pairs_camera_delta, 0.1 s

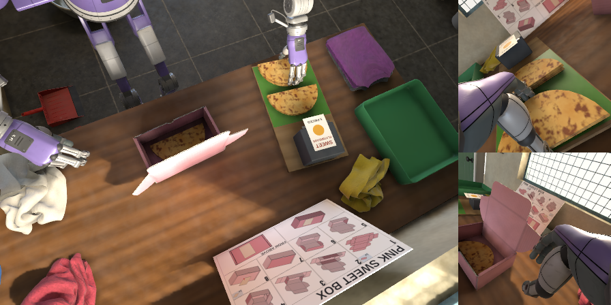R -373 -6 620, 21 16 96, 79 55 -26, 40, tips 15 19 124, 23 74 125, 6 74 125, -10 40 66. L 212 -307 948, -8 27 96, -29 -93 24, 96, tips 15 10 123, 21 -100 125, 4 -104 125, -12 -104 121. Base. Camera 843, 8 -27 -96

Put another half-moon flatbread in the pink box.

R: position x=+0 y=+0 z=+0 grip=+1 thumb thumb_x=+0 thumb_y=+0 thumb_z=+0 index index_x=+0 index_y=+1 index_z=+0 middle middle_x=+0 middle_y=+0 middle_z=+0 ring ring_x=+0 ring_y=+0 ring_z=+0 | L: position x=+0 y=+0 z=+1 rotation rx=+0.1 ry=+0.0 rz=+0.0 grip=-5 thumb thumb_x=+0 thumb_y=+1 thumb_z=+0 index index_x=+0 index_y=+1 index_z=+0 middle middle_x=+0 middle_y=+7 middle_z=+0 ring ring_x=+0 ring_y=+6 ring_z=+0 | base forward=+0 left=+0 turn_left=+0.0
